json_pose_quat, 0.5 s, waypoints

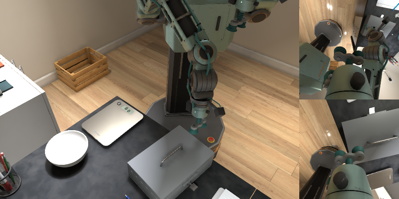R 598 -95 138, 18 1 -98, 64 -76 11, 40. L 461 7 441, -2 -12 -99, 62 -78 8, 40. Camera 1146 -286 794, -73 3 -68, 5 100 0
{"right": {"position": [0.598, -0.095, 0.138], "rotation": [0.027, 0.934, 0.347, 0.085], "gripper": 0.040}, "left": {"position": [0.461, 0.007, 0.441], "rotation": [0.054, 0.942, 0.330, -0.027], "gripper": 0.040}}

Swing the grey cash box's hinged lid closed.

{"right": {"position": [0.577, -0.102, 0.182], "rotation": [0.028, 0.905, 0.340, 0.254]}, "left": {"position": [0.461, 0.008, 0.441]}}
